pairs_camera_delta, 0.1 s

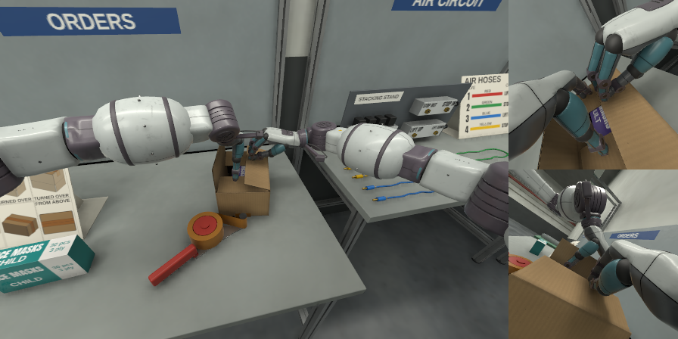R 0 -46 719, -70 55 45, -71 -56 -42, 0, tips 20 58 151, 28 68 154, 6 61 153. L -62 -21 731, 0 78 63, -1 63 -78, 119, tips 20 12 152, 29 -129 154, 6 -129 153. Base. Head 0 38. Camera 566, 0 -79 -61

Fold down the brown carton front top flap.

R: position x=-2 y=+5 z=+6 rotation rx=+0.0 ry=+1.4 rz=-1.8 thumb thumb_x=+5 thumb_y=+22 thumb_z=-11 index index_x=+1 index_y=-18 index_z=-8 middle middle_x=+1 middle_y=-6 middle_z=-3 | L: position x=+0 y=+6 z=+5 rotation rx=-1.3 ry=+0.1 rz=-0.1 grip=-1 thumb thumb_x=+1 thumb_y=+1 thumb_z=+0 index index_x=+0 index_y=-1 index_z=+0 middle middle_x=+0 middle_y=+0 middle_z=+2 | base forward=+0 left=+0 turn_left=+0.0 | head pan=+0.1 tilt=+0.0
